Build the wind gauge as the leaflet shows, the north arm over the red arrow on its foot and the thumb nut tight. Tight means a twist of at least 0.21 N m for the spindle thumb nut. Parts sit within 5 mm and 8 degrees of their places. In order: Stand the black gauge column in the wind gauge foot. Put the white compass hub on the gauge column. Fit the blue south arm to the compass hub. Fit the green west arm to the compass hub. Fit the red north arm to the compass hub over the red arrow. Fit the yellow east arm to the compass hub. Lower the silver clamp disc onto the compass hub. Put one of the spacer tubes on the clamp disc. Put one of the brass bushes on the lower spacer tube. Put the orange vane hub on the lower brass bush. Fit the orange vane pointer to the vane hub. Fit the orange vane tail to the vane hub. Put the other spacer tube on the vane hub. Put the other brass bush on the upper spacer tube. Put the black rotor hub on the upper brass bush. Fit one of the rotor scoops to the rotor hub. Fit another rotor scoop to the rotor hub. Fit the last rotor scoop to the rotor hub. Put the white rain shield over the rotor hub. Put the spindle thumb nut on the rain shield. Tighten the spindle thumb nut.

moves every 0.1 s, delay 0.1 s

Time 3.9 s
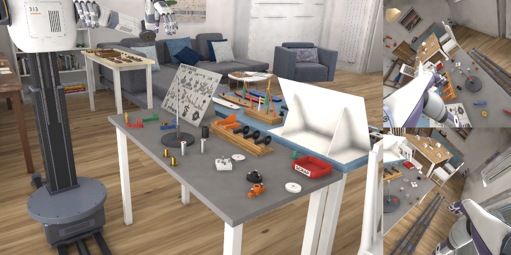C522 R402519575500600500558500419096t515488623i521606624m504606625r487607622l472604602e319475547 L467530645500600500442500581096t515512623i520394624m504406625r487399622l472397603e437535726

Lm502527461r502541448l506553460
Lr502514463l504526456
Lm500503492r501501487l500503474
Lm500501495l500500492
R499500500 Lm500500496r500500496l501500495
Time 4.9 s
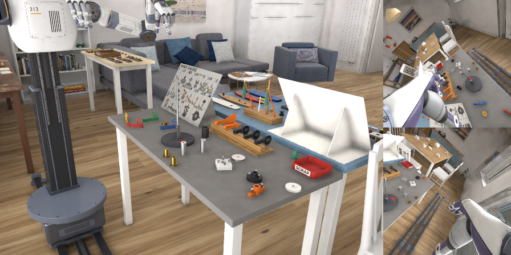C522 R395519571501600501558500419096t515488623i521606624m504606625r487607622l472604602e311476543 L467530646500600500442500581072t515512623i515395624m506457574r490460566l479461560e437535726

R450501475501500499500
R451501476502500499500
R450502476502500499500
R451502475501500499500
R452501473501500499500
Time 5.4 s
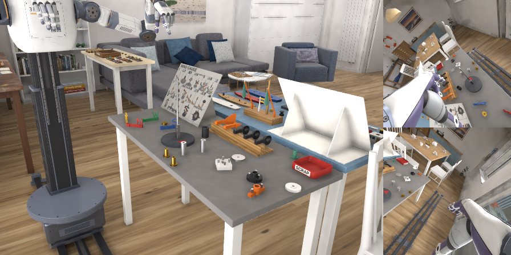C522 R369520558504600503558500419096t515488623i521606624m504606625r487607622l472604602e282481534 L467530646500600500442500581072t515512623i515395624m506457574r490460566l479461560e437535726

R452501473501500499500
R451501473501500499500
R450501474501500499500e436518516 L500500500
R451502475501500499500e439518521
R451502474501500499500e441521525
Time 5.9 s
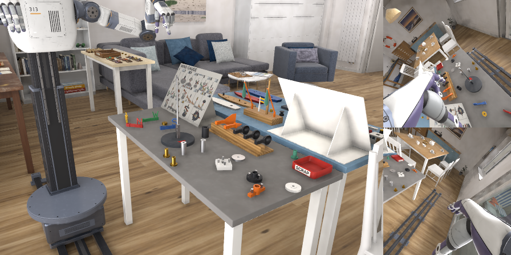C522 R344521545506600505558500419096t515488623i521606624m504606625r487607622l472604602e249491537 L467530645500600500442500581072t515512623i515395624m506457574r490460566l479461560e437535726

R451503473501500499500e445522529
R452502473501500499500
R452502474501500499500
R453502476501500499500
R452502475501501499500
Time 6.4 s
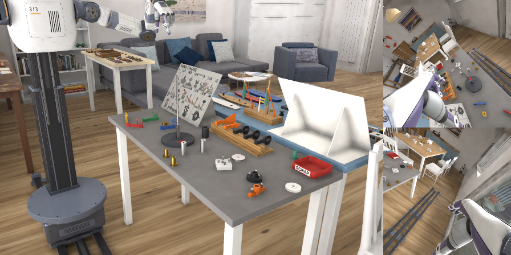C522 R319522531509599507558500419096t515488623i521606624m504606625r487607622l472604602e222502552 L467530645500600500442500581072t515512623i515395624m506457574r490460566l479461560e437535726

R453502476501500499500
R457501477501500499500
R467500481
R478501486500500499500
R489501493
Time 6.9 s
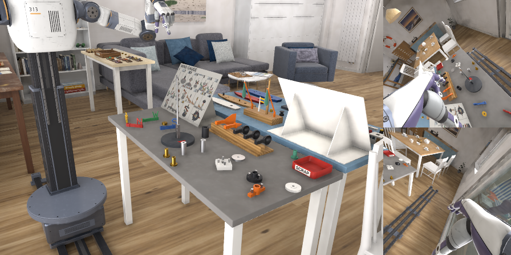C522 R297522520511599508558500419096t515488623i521606624m504606625r487607622l472604602e208508567 L467530645500600500442500581072t515512623i515395624m506457574r490460566l479461560e437535726

hold
hold
hold
B501500501
B504500505
